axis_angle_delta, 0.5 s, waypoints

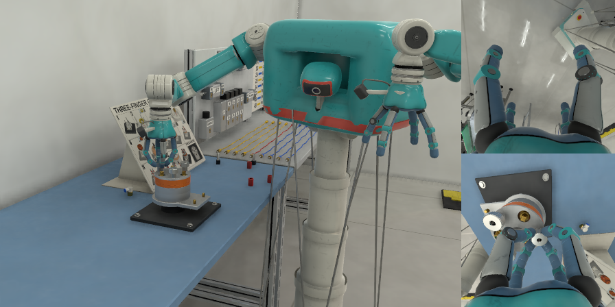R 459 -264 145, 0 0 -100, -45 -90 0, 17, tips 0 -14 122, 17 0 122, 0 16 123, -13 0 123. L 337 367 305, 0 0 -100, 0 -100 0, 126, tips 0 73 123, 73 0 123, 0 -73 123, -73 0 123. Base. Camera 1255 792 536, -69 -68 -26, -71 71 3

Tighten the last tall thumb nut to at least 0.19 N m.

right position: 0.2 0.0 0.1; rotation: 0.00 -0.01 1.00 12.1; gripper: 2.3; thumb: 0.0 -0.4 0.0; index: 0.4 0.0 0.0; middle: 0.0 0.4 0.0; ring: -0.4 0.0 0.0
left position: 0.0 0.0 0.0
base: 0.0 0.0 0.0
